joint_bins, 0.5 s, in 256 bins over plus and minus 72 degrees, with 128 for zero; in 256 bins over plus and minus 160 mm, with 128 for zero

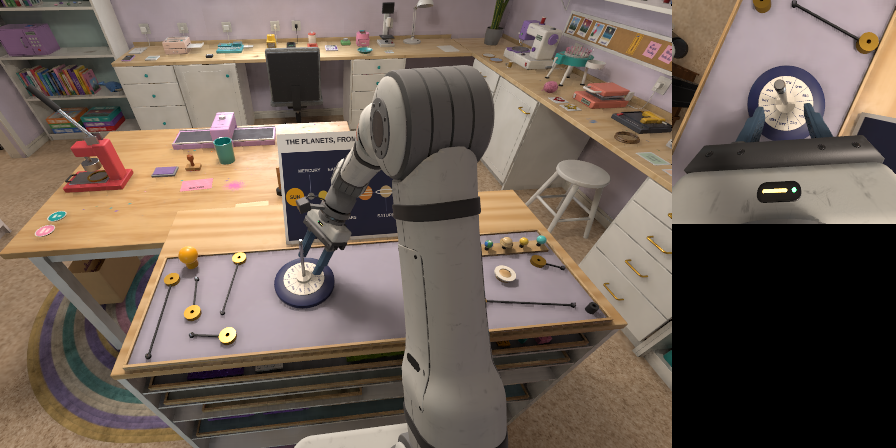R joints -5 29 108 32 59 46, 512 143 80, -24 44 -87, 88 47 0, 56. Torso joints 520. Base. Camera 7 141 658, 73 -8 -67, -11 -99 0

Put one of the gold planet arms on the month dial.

147 120 137 124 131 121 129 128 128 128 128
